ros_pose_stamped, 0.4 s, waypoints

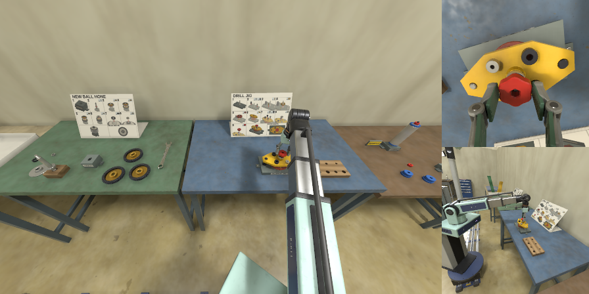R 666 243 125, 1 0 -100, -36 93 -1, 46. Base. Camera 22 216 716, 58 40 -71, 56 -83 0
pose: {position: {x: 0.6660, y: 0.2426, z: 0.1251}, orientation: {x: -0.184, y: 0.983, z: -0.003, w: 0.006}}
gripper: {position: 0.0458}
base: {forward: 0.0000, left: 0.0000, turn_left: 0.000}

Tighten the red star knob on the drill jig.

pose: {position: {x: 0.6659, y: 0.2427, z: 0.1252}, orientation: {x: 0.177, y: 0.984, z: -0.005, w: 0.004}}
gripper: {position: 0.0360}
